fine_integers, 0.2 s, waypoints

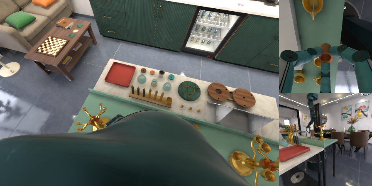R 93 -111 876, 0 0 -100, -86 50 0, 18, tips 0 -16 152, 14 8 152, -17 10 152. Base. Camera 91 18 1719, 44 13 -89, 28 -96 0
9266,-11051,87620,15628,-27230,68,1811,0,-1585,15159,1428,824,15165,-1708,986,15204,0,0,0

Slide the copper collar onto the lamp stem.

9421,-10979,87749,15772,-27210,22,312,0,-123,14387,-360,-169,14072,288,-212,14012,-2,0,2
